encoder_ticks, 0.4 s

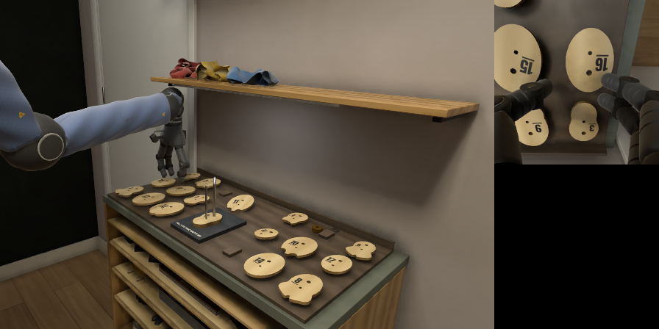R joints 31 -6 -2 68 -25 -99 -43, 906 -100 51, 2 0 -100, 30 95 1, 63, tips 0 -44 176, 15 42 178, -15 42 178. Torso joints 946. Base. Camera 7 -900 441, 84 47 -28, 50 -86 4
2401,1984,2024,2823,1761,924,1558,63,0,-44,176,15,42,178,-15,42,178,946,0,0,2048

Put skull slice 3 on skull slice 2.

2399,1984,2024,2827,1761,922,1558,64,0,-44,176,15,42,178,-15,42,178,946,60,-16,2049
